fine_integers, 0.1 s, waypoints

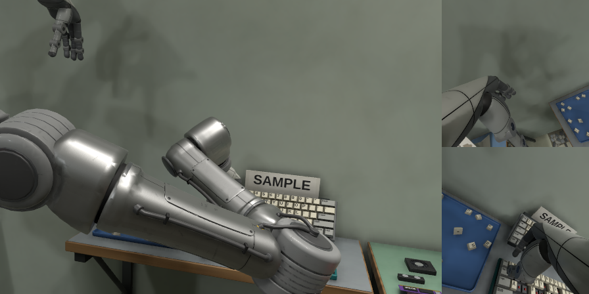R 535 -462 75, 0 -1 -100, 93 -38 0, 10, tips 15 32 134, 16 69 135, 7 48 80, -11 44 71. L 583 -67 442, 0 0 -100, -100 0 0, 104, tips 9 10 133, 25 -112 135, 6 -113 135, -11 -113 131. Base. Camera -398 -496 407, 98 4 -17, 5 -100 6
53466,-46186,7482,26030,17536,-87,1020,1548,3188,13420,1633,6900,13502,695,4758,8000,-1071,4365,7127,58340,-6744,44169,-22209,22203,47,10370,877,992,13309,2492,-11246,13485,649,-11257,13531,-1138,-11316,13132,0,0,0

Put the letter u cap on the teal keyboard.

57752,-36784,6394,29421,11124,24,1111,1570,3229,13427,1560,7023,13569,689,4748,7998,-1069,4365,7137,58411,-6781,44130,-22215,22213,23,10370,877,992,13309,2492,-11246,13485,649,-11257,13531,-1139,-11316,13132,-40,29,-1
